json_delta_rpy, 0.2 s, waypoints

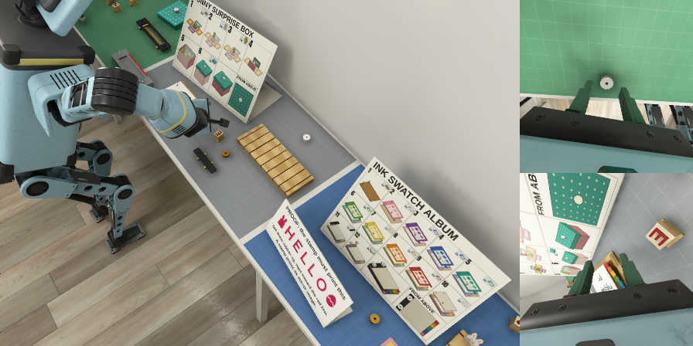R 443 -374 75, 55 53 -65, -35 -57 -75, 46. L 332 448 48, 0 0 -100, -18 -98 0, 46. Base. Camera 7 -1226 1168, 33 42 -84, 79 -61 0

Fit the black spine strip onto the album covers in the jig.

{"right": {"position": {"x": 4.4, "y": -19.9, "z": 1.6}, "rotation": {"roll": -4.6, "pitch": 1.3, "yaw": -7.6}}, "left": {"position": {"x": 0.3, "y": -0.2, "z": 0.2}}}
